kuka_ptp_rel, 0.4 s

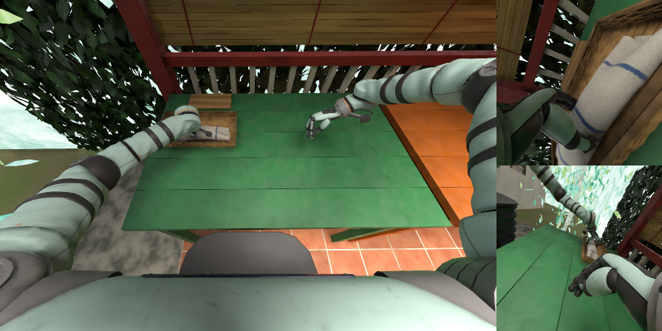R joints 95 52 -133 64 -147 -76 -71, 499 -229 144, -36 22 -91, 27 95 13, 0, tips 12 52 98, 17 33 102, 4 34 100. L joints 52 36 -53 72 41 -77 66, 619 245 44, 3 33 -94, -100 1 -3, 55, tips 13 -6 105, 17 -74 105, 3 -73 105. Torso joints 295. Base. Head 0 55. Camera 103 0 608, 51 0 -86, 0 -100 0

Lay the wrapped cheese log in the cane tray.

R: PTP_REL {A1 0.05, A2 0.02, A3 -0.02, A4 0.08, A5 -0.03, A6 0.07, A7 -0.01}
L: PTP_REL {A1 4.48, A2 -3.05, A3 1.70, A4 -8.99, A5 13.57, A6 -6.34, A7 -9.15}
L: GRIP(40.2)
